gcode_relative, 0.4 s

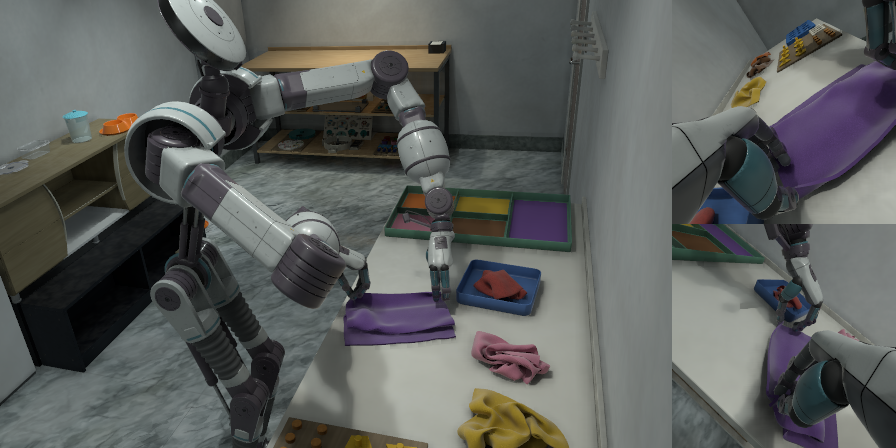R 400 -31 69, 0 0 -100, 99 10 0, 0, tips 20 56 150, 30 70 155, 6 65 152. L 638 36 41, 2 -7 -100, -17 98 -7, 33, tips 21 -31 153, 30 -84 155, 6 -84 154. Base. Camera 716 -1452 1024, -21 87 -45, 98 20 -7

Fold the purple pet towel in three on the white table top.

T2 G91 G1 X-2.5 Y12.3 Z6.9 A0.0 B0.0 C0.0 S32.2
T2 M100 (thumb) -0.1 -1.1 0.0
